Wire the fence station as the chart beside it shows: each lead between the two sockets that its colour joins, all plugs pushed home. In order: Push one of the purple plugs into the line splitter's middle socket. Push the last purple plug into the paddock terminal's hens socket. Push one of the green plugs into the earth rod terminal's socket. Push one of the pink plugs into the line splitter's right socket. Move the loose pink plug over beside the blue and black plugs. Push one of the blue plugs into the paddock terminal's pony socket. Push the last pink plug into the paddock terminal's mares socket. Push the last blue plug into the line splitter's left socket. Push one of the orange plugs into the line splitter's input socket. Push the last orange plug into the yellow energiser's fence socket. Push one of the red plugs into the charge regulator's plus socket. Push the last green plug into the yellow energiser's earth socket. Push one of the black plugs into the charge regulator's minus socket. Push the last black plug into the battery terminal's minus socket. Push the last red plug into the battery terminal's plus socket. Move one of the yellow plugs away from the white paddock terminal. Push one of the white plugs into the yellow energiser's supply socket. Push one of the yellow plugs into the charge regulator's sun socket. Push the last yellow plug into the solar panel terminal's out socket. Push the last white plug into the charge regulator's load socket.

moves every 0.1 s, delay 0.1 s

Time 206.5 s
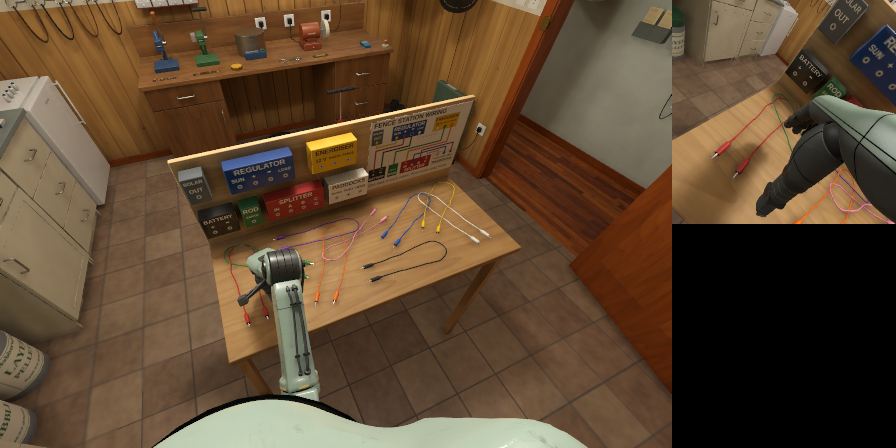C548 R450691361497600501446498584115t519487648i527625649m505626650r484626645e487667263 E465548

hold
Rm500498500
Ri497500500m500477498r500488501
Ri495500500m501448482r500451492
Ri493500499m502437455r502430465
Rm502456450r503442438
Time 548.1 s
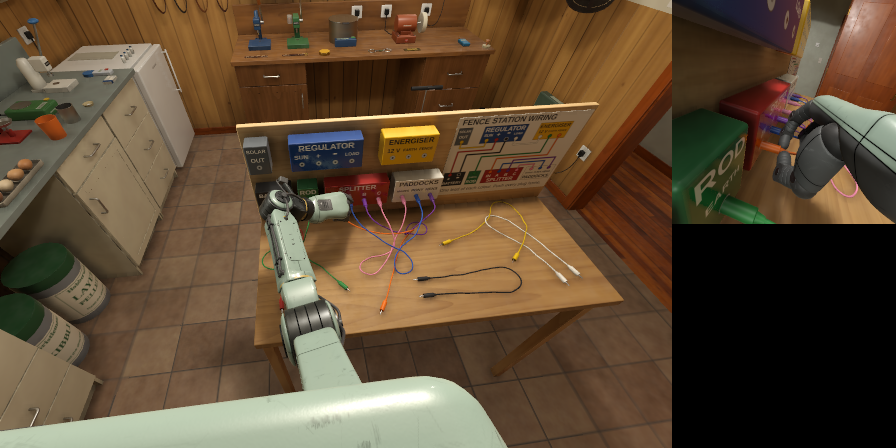C548 R503676423524585547595470505000t522544629i529564631m508554576r486552568e487635307 E583548

hold
R497500506
R497499504
R497499502
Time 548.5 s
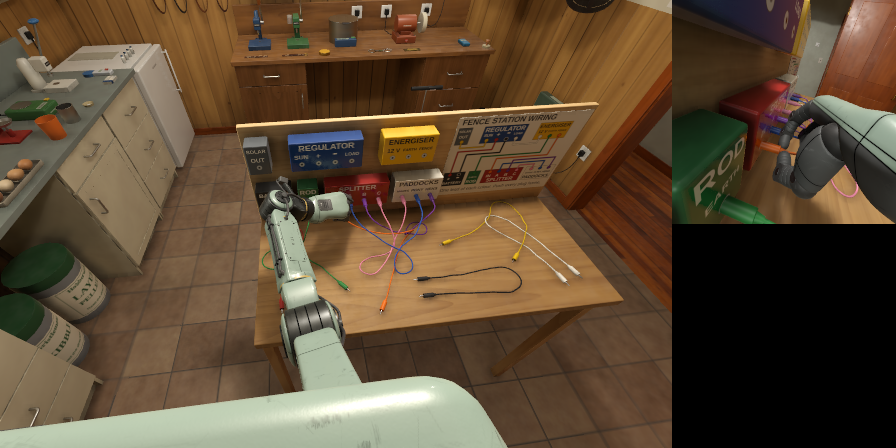C548 R503676423524585547595470505000t522544629i529564631m508554576r486552568e487635307 E583548

R497499501
R497499500
R498499499
hold
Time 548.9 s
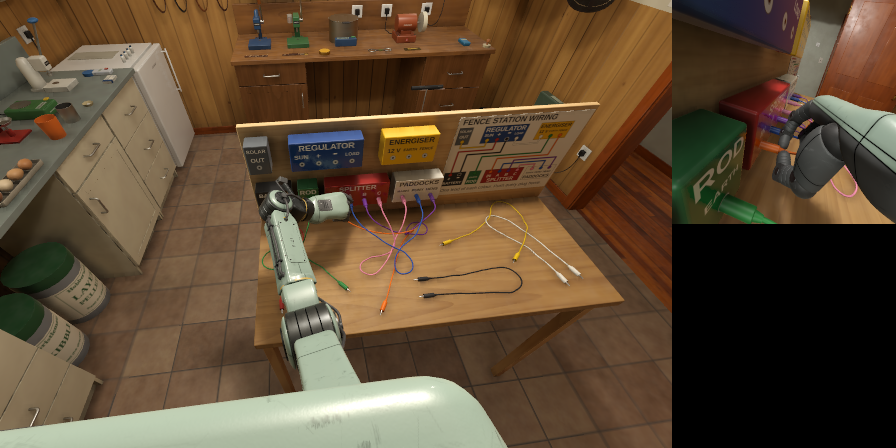C548 R503675422524585547595470506000t523544629i529565632m508554576r486552568e488636306 E583548

hold
hold
R498500501t500507496i497493494m500500503r500499502
Rt500498499i496503497m500498508r500497507
Rt500492501i496510499m500499509r500499508
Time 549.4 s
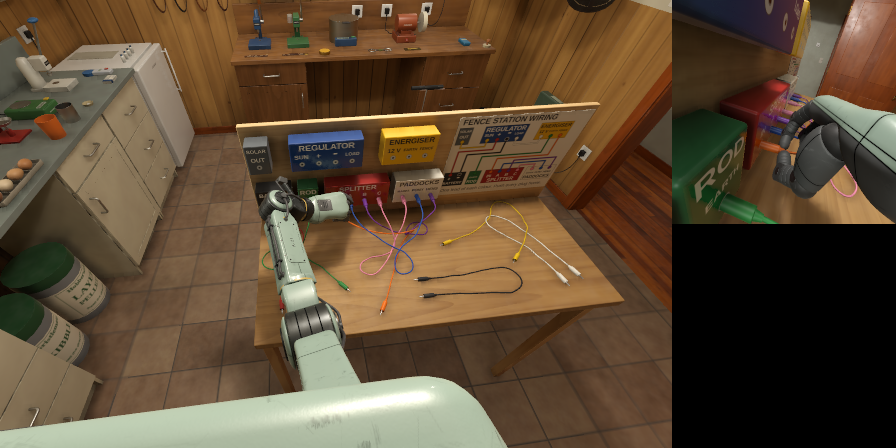C548 R503675422524585547595470506000t522544629i527565631m508553578r487551569e488636306 E583548

Rt500491502i498512500m500500507r500499507
Rt500494500m499501506r500499506
Ri499503500
Rt500500499m500500503
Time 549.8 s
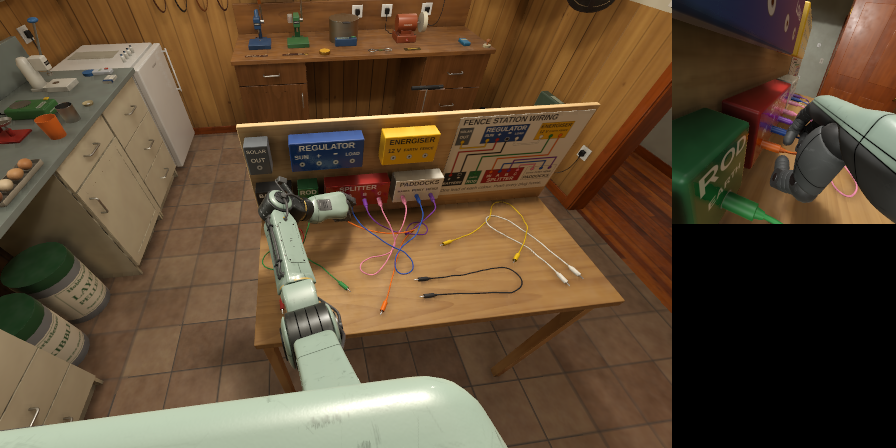C548 R502675422524585547595470506009t522536629i524577631m508553588r487549579e488636306 E583548

hold
hold
R500497498t500499500i500501500
R499493495
R497488490
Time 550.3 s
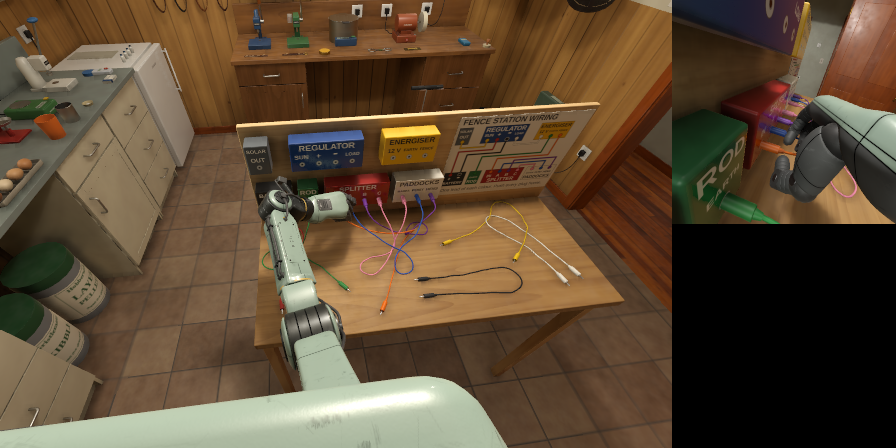C548 R502675421524585547595470506010t522536629i523577631m508553590r487549580e488636305 E583548

R497485486500499500500
R500485482499496500500
R503487479498492500500
R506490478498488500500
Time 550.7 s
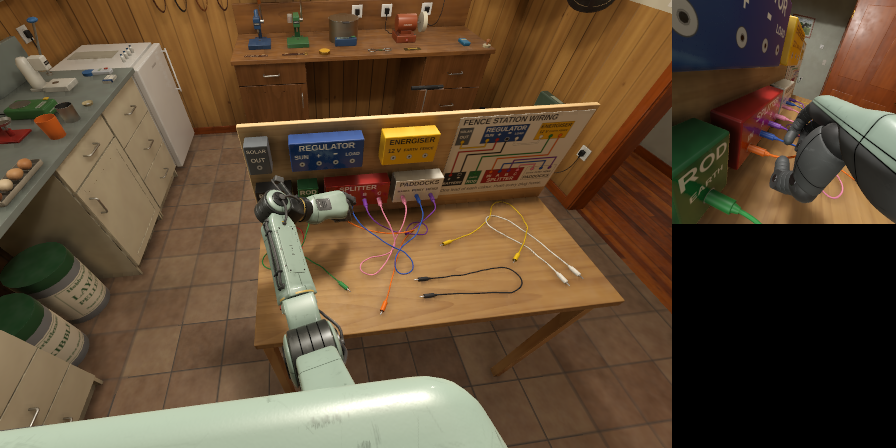C548 R502668415521586547595470511011t522535629i523578631m508553590r487549580e489642300 E583548

R507493480498486500500
R507495481498485500500
R506496482497484501500
R506498482497484501500
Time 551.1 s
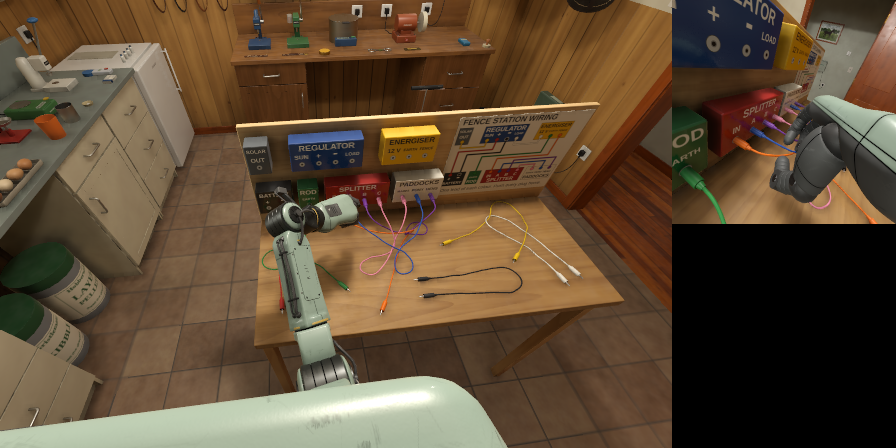C548 R503666405510587547590472533011t522535629i523578631m508553590r487549580e494652288 E583548

R507498481498485501500
R507499480498485501500
R509500479497484501500
R509502479497484501500
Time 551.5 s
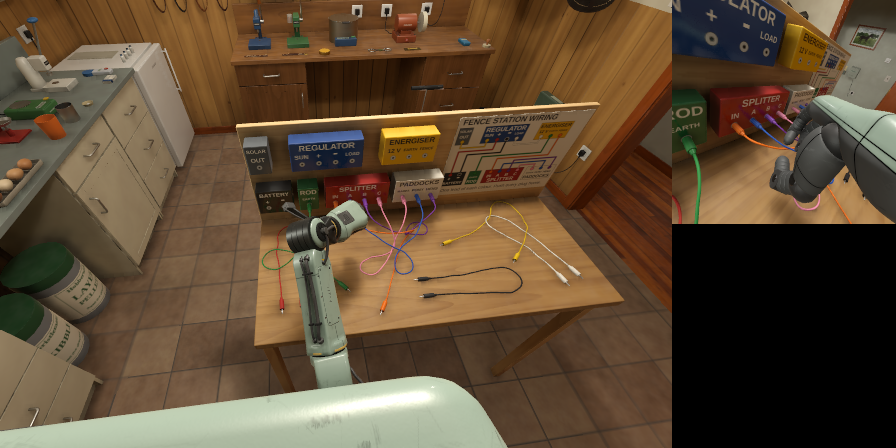C548 R505665396498589545580475554011t522535629i523578631m508553590r487549580e501659277 E583548

R510503480498485501500
R511503480498485501500
R511503480497484500500
R511504480497484500500
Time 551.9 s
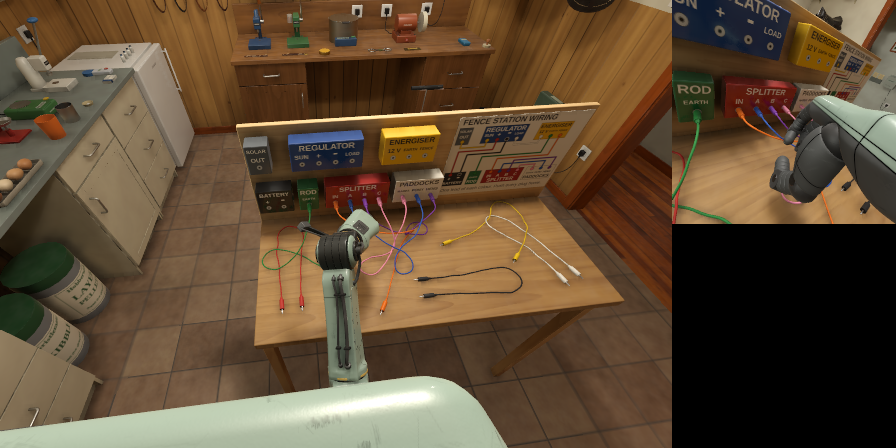C548 R509666386487591540565478573011t522535629i523578631m508553590r487549580e507663267 E583548

R511505481497485501500
R511505482497485501500
R511505482497484501500
R511505482498484501500
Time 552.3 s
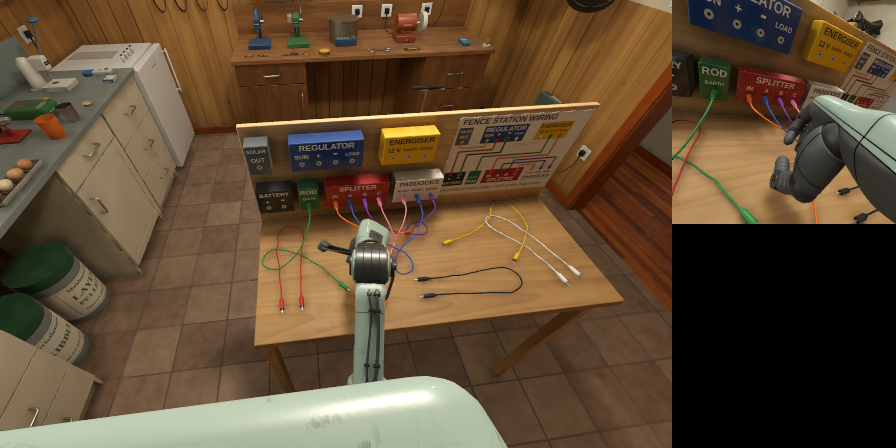C548 R513668377478592531545481587011t522535629i523578631m508553590r487549580e511666260 E583548

R511506483497485501500
R511506484497485501500
R511506485497484501500
R511507486497484501500
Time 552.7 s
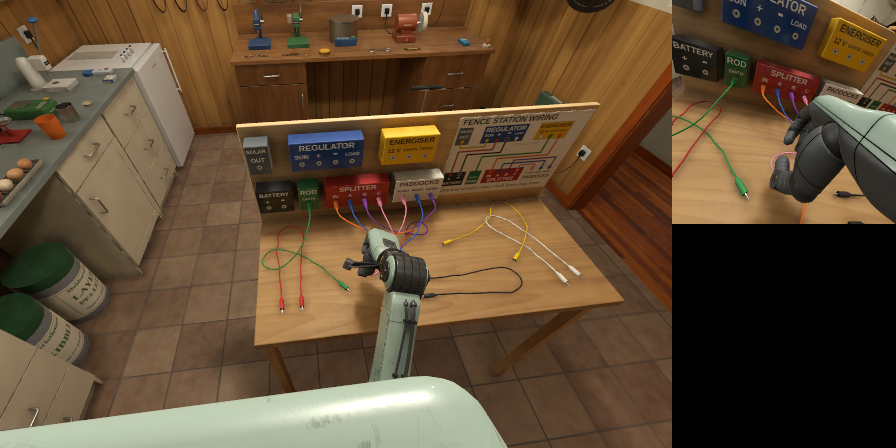C548 R517671368470593522523485596011t522535629i523578631m508553590r487549580e515666257 E583548

R511507487497485501500
R511508488497485501500
R510509488497484501500
R510510489497484501500
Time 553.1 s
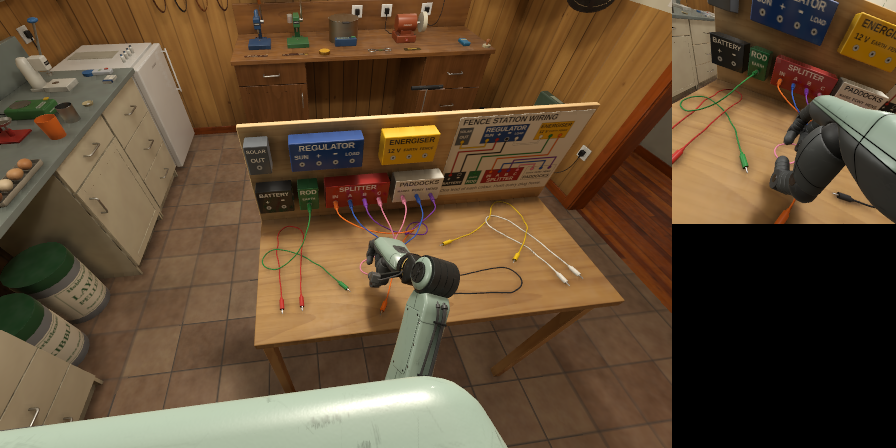C548 R522674361465593510500489599011t522535629i523578631m508553590r487549580e519666258 E583548

R510510490497485500500
R510511491497485500500
R509513491497484501500
R509514492497484501500
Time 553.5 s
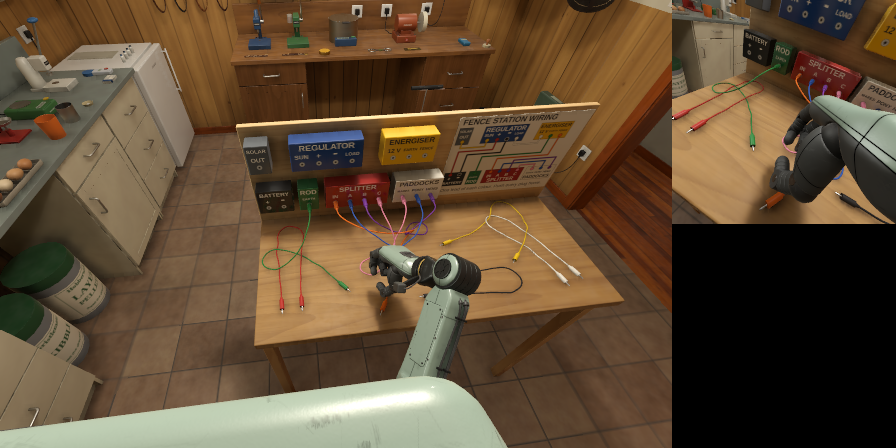C548 R526679356464593498476492597011t522535629i523578631m508553590r487549580e524664262 E583548

R509514493497485500500
R509514493497485500500
R508515493497484501500
R507515494497485500500
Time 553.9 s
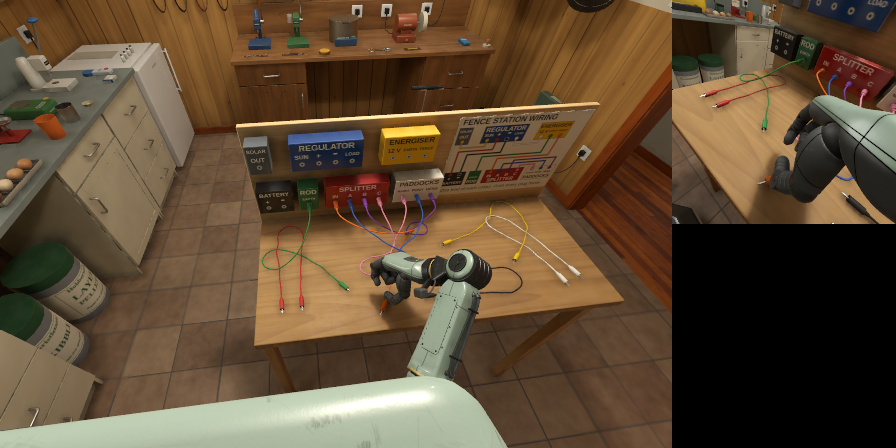C548 R530685351465592486453496588011t522535629i523578631m508553590r487549580e529662267 E583548

R507514496497487500500
R506512497498489500500
R505510498499491500500
R503507498499494500500
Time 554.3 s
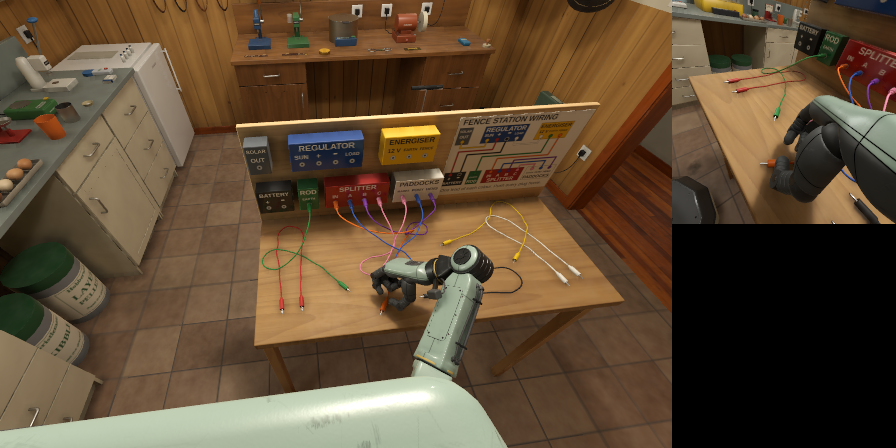C548 R533691349468592476437498578011t522535629i523578631m508553590r487549580e532659272 E583548

R501504499499496500500
R500502500
R500501500
hold
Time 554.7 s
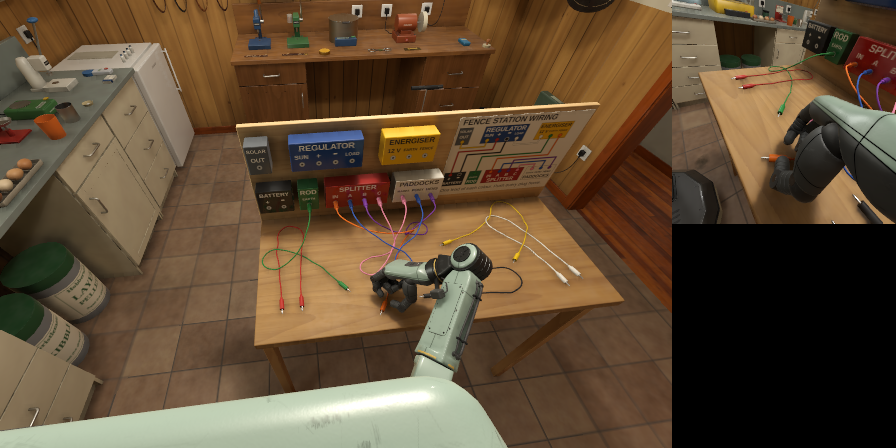C548 R534693348469591473433499574011t522535629i523578631m508553590r487549580e534658274 E583548

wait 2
R500502500500499500500
R499505501
R498509501500498500500
R498512501500498500500
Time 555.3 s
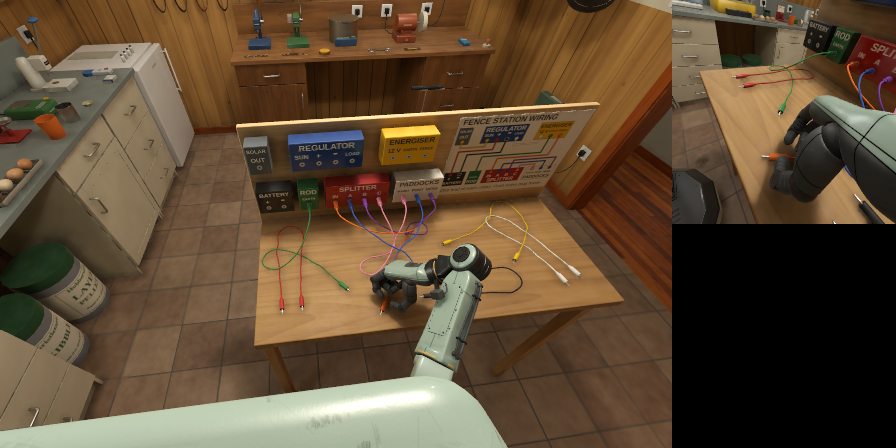C548 R534694348469591473432499574011t522535629i523578631m508553590r487549580e533658274 E583548

R498514501500498500500
R498513501500497499500
R499510501
R499506501500499500500
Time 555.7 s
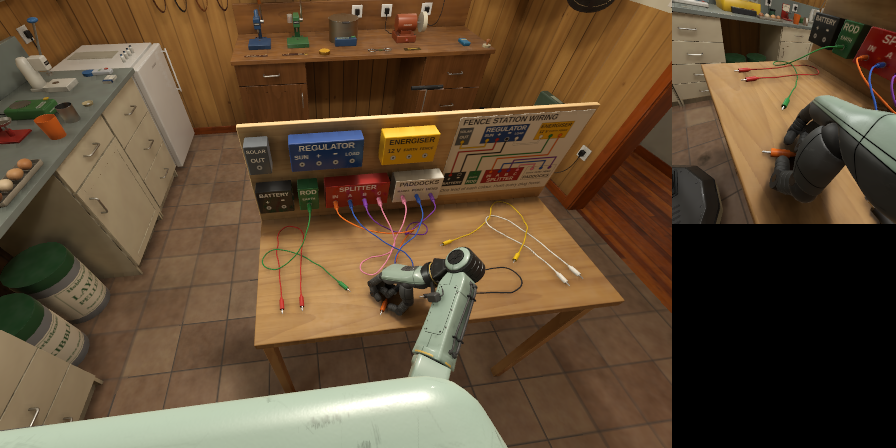C548 R533700349470591471430499571011t522535629i523578631m508553590r487549580e533657275 E583548

hold
hold
Rt500501501i500499501
Rt499505501i500496501
Ri500495500
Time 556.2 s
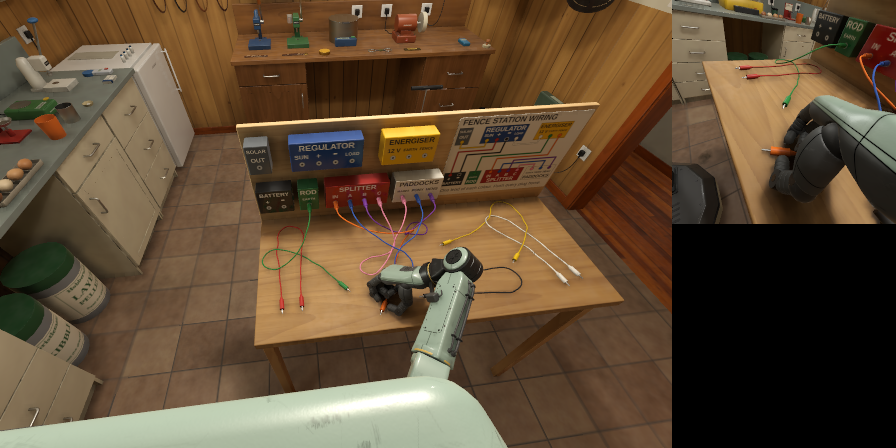C548 R533701349471591471429499570010t523535628i524577630m508553590r487549580e533657276 E583548

Ri500495500
Ri501495500
Ri500495500
Rt499501500i500495500
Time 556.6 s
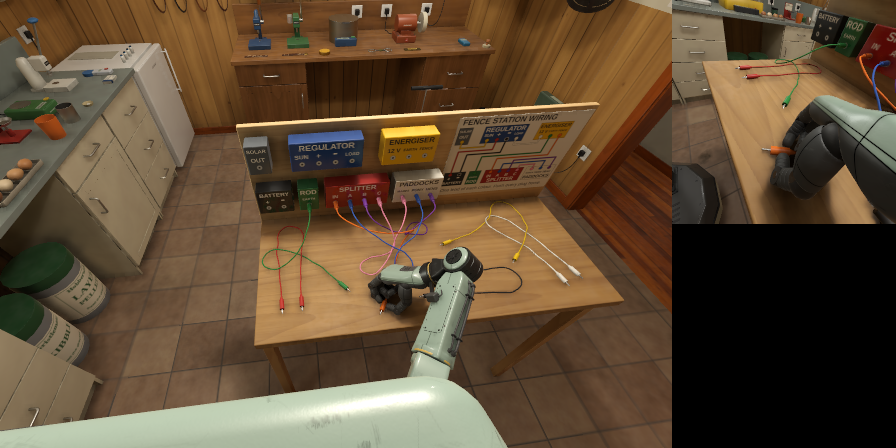C548 R533701349471591471429500570003t523540629i524571631m508553590r487549580e533657276 E583548

Rt499498500i500499500
Rt500501499i501499499m500500499r500500499
Rt500503498i501497498m500499496r500500496
Rt500504498
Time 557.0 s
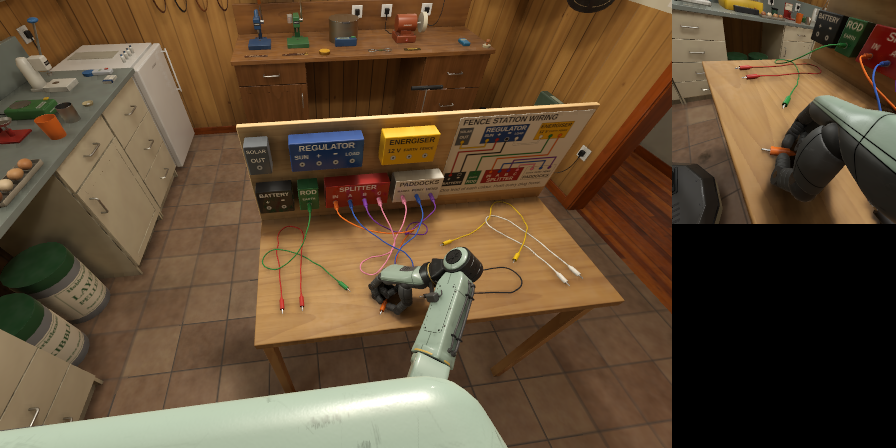C548 R533701349471591471429499570002t523539628i525569630m508553590r487549580e533657276 E583548

Rt500504499i500496498m500500496r500500496
R500499500t500505499i500496498m500500496r500500497
R500496500m500500496r500500497
R500493500t500506499i501495499m500500496r500501497
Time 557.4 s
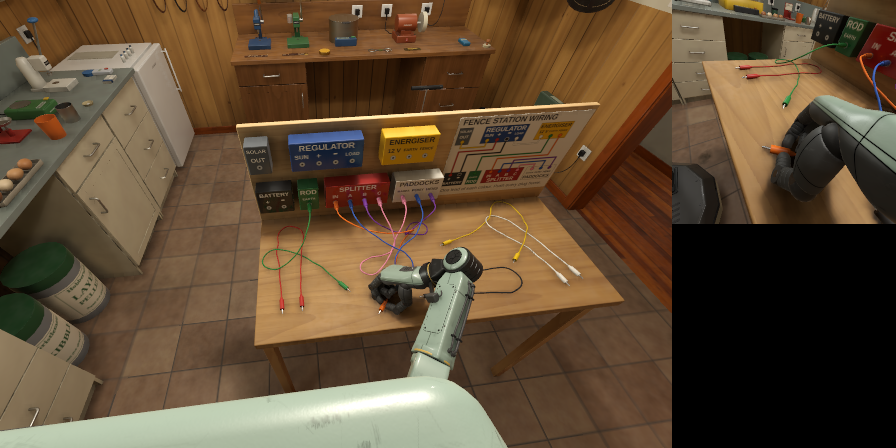C548 R533701349471591471429500570000t523541627i525567629m508552584r487549575e533657276 E583548

R500491500t500503499i501497499m500500496r500501497
R500490499t500502500i500498500m500500496r500501497
R499489499t500502499i500498499m500501498
R500492500r500501499
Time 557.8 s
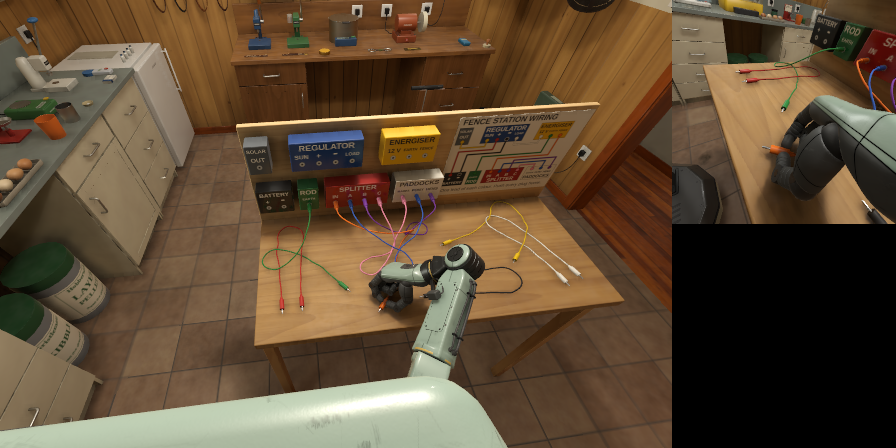C548 R533698349471591471429499570000t523541628i525567630m508552579r487550571e533657276 E583548

Rt500503499i500496499
R500500500
hold
hold
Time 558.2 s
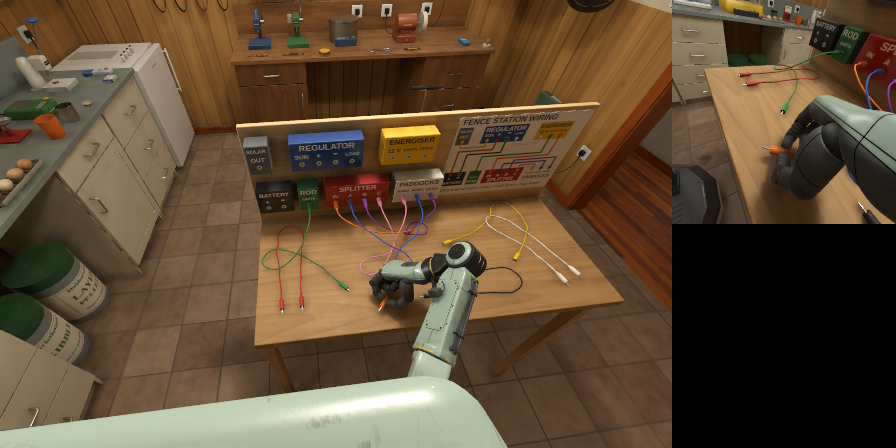C548 R533696349471591471429500570000t522541629i525567631m508553578r487551570e533657276 E583548

R501499500500501500500
R504498500500502500500
R508497500500504501500
R512495501500507501500
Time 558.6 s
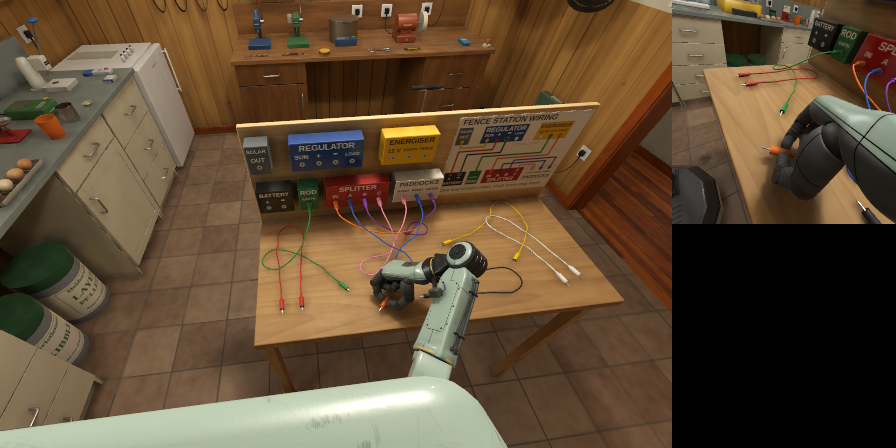C548 R534695349470591471430500571000t522541629i525567631m508553578r487551570e534657276 E583548

R516492502500510501500
R520489503500512501500
R522488503499513501500
R523488504499513502500
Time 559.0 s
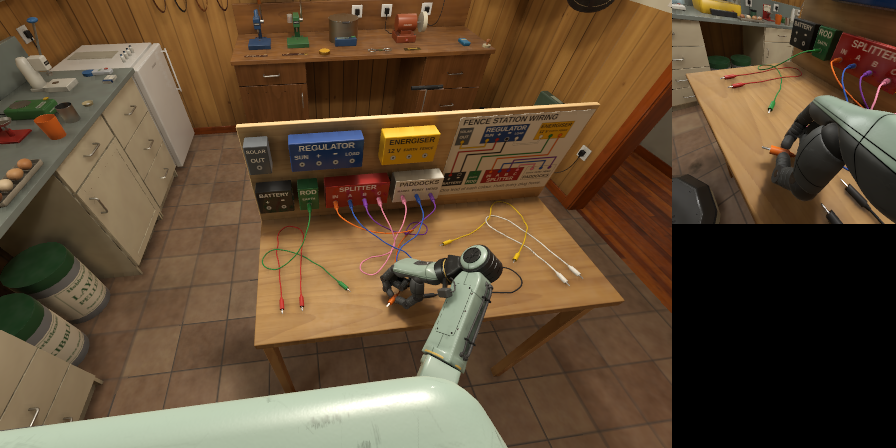C548 R540692350465590476441498581000t522541629i525567631m508553578r487551570e536657274 E583548

R524487504499513501500
R523486504499513501500
R522485505499513501500
R522484507500513500500
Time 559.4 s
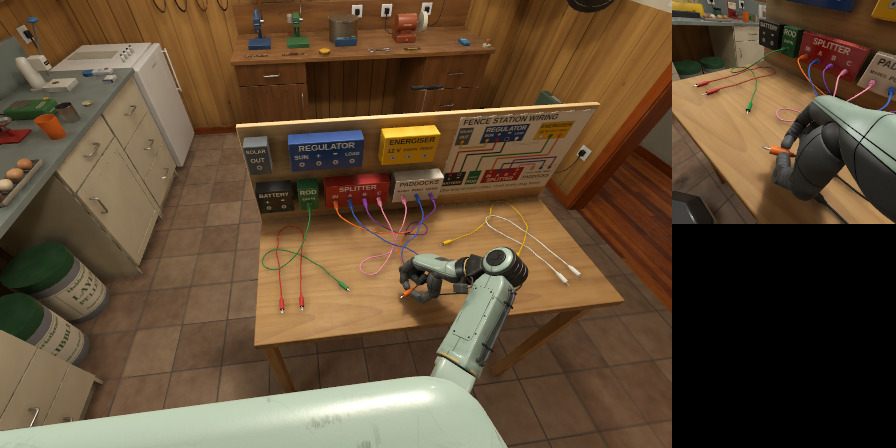C548 R550686352459589482458499591000t522541629i525567631m508553578r487551570e540656273 E583548

R521484508500512499500
R521484509499511499500
R520484511499511500500
R519485513499510500500
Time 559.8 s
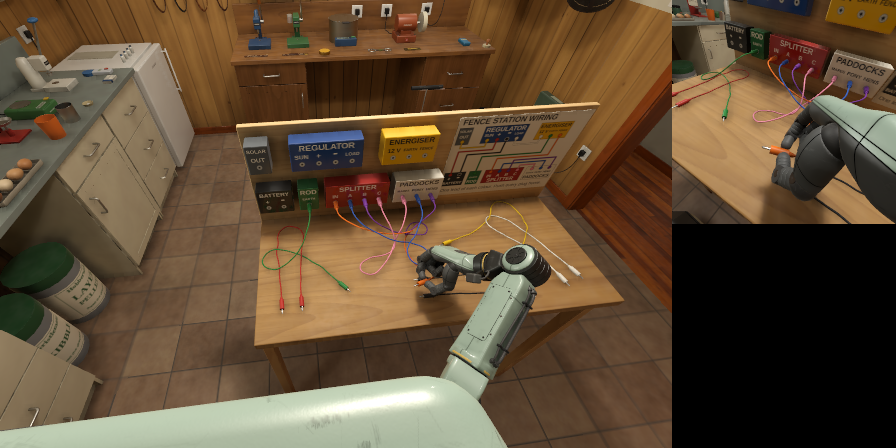C548 R559679356456589489476500597000t522541629i525567631m508553578r487551570e544654274 E583548

R518485514500509499500
R518485515500509499500
R517485515499510500500
R515484516499509500500
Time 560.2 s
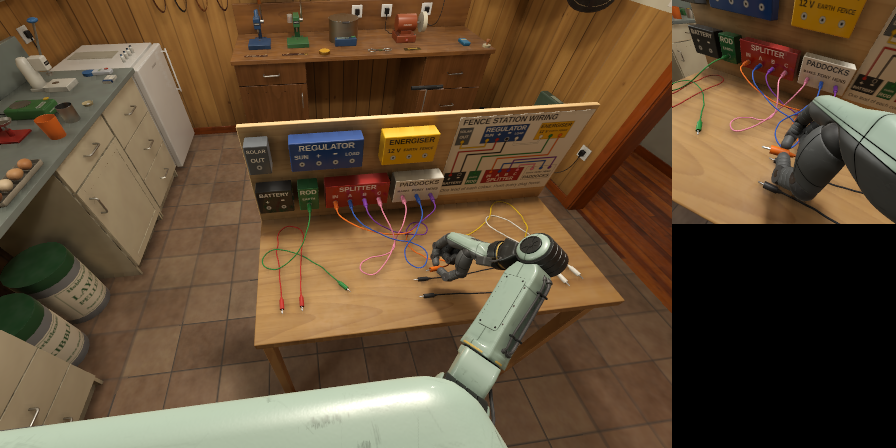C548 R567672363455589495491501600000t522541629i525567631m508553578r487551570e549651278 E583548

R514484517500509499500
R513484518500509499500t501504498
R511483518499509499500i501497498
R510482520499510499500
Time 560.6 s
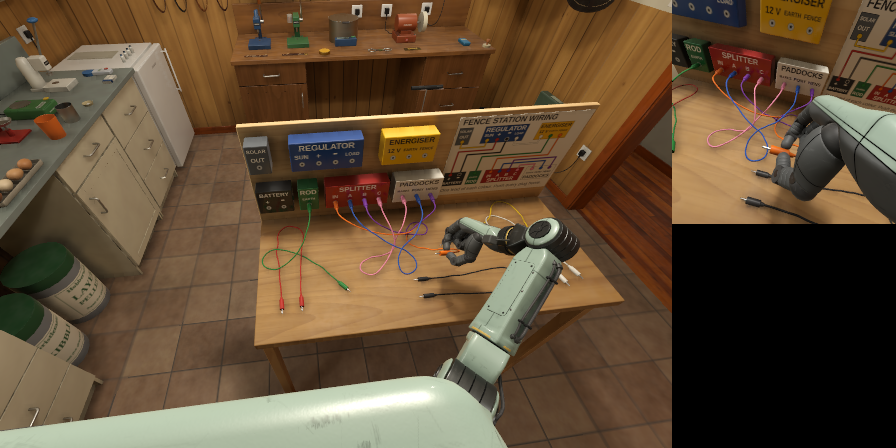C548 R573665370455589500505502600000t522541629i525567631m508553578r487551570e552646282 E583548

R506482520499511500500t501504499
R502481520499511500500
R500480521498510500500
R498480520498510500500
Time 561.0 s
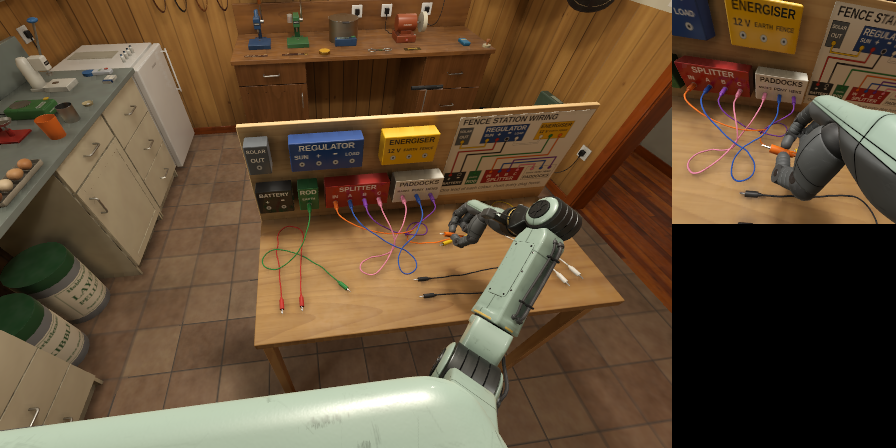C548 R576657380455589505520504598000t523541629i525567631m508553578r487551570e554641288 E583548

R497482520498511500500
R496483521498511500500
R496482521498510500500
R496483521498509500500
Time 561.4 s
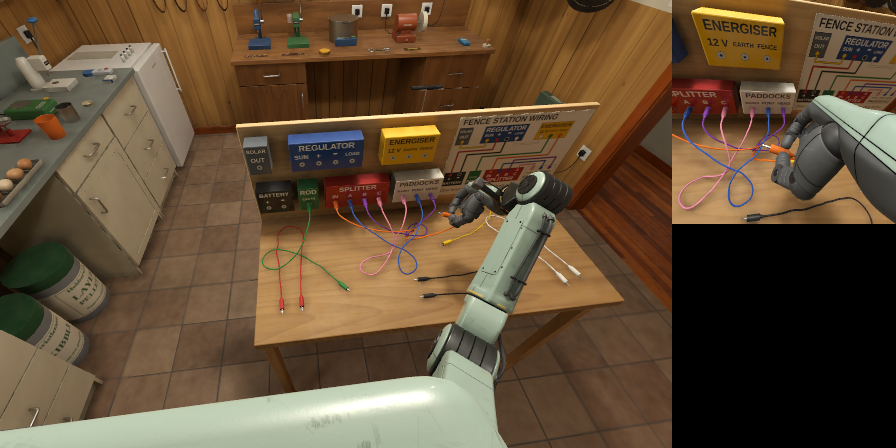C548 R575649390456589509536508593000t523542629i525567631m508553578r487551570e553636295 E583548

R497483521498509500500
R496484521498510500500
R496483522499510500500
R496483523498509500500
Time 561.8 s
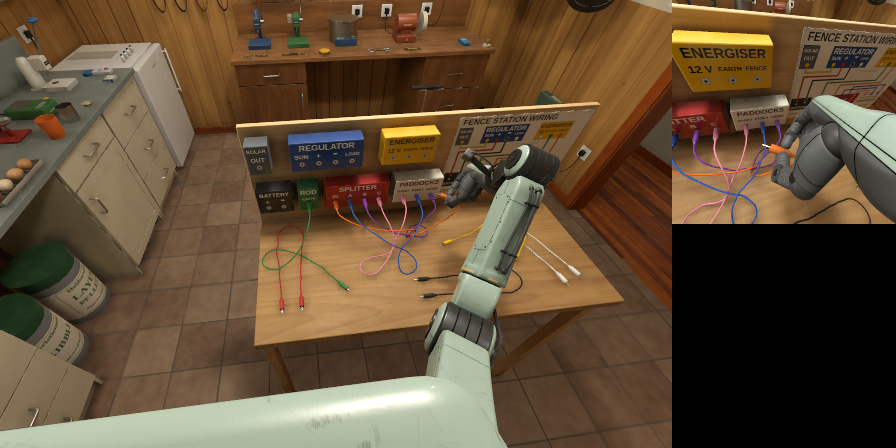C548 R574642400456589512549512586000t523542629i525567631m508553578r487551570e552630302 E583548

R496485521498508501500
R497487519499507501500i500496498
R498490515499506500500m500501499r500500499
R498491512499505500500i500497498
